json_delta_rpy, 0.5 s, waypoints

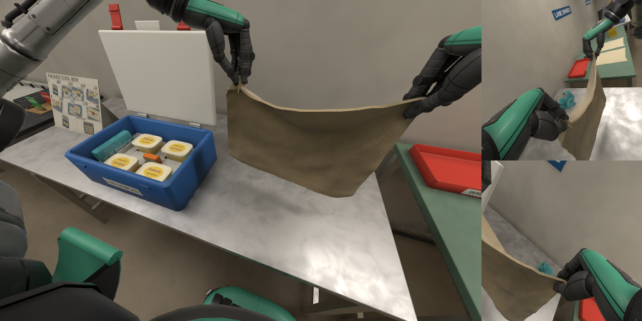R 444 -142 1206, 27 11 -96, 94 19 29, 0, tips 16 36 125, 20 50 125, 4 49 126, -12 47 122, -28 49 110. L 449 154 1223, -2 -27 -96, -64 74 -20, 0, tips 9 -39 124, 20 -52 126, 2 -54 127, -13 -47 122, -27 -49 110. Base. Head 20 40. Camera 119 29 1334, 66 26 -70, 34 -94 -3

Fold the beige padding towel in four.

{"right": {"position": {"x": -6.6, "y": -0.4, "z": 15.1}, "rotation": {"roll": -2.7, "pitch": 1.2, "yaw": 2.9}, "thumb": {"thumb_x": 1.5, "thumb_y": 24.0, "thumb_z": -10.0}, "index": {"index_x": -0.3, "index_y": -12.7, "index_z": -4.7}, "middle": {"middle_x": 0.5, "middle_y": -6.6, "middle_z": -3.3}, "ring": {"ring_x": 0.0, "ring_y": -0.1, "ring_z": 0.0}}, "left": {"position": {"x": -6.6, "y": 2.4, "z": -5.2}, "rotation": {"roll": -0.3, "pitch": -1.0, "yaw": -5.5}, "thumb": {"thumb_x": 9.0, "thumb_y": -28.6, "thumb_z": -13.0}, "index": {"index_x": -0.5, "index_y": 18.3, "index_z": -8.0}, "middle": {"middle_x": 2.2, "middle_y": 11.4, "middle_z": -6.2}, "ring": {"ring_x": 0.1, "ring_y": -0.1, "ring_z": -0.1}, "little": {"little_x": 0.1, "little_y": 0.0, "little_z": 0.0}}, "base": {"forward": -0.1, "left": -0.2, "turn_left": 0.0}}
